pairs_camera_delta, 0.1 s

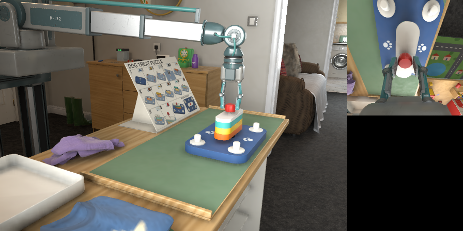R 195 -38 1035, -2 96 27, 93 11 -35, 38. Camera 389, 1 -96 -27

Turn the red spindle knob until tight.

rotation rx=+0.0 ry=+0.1 rz=+0.0 grip=-11
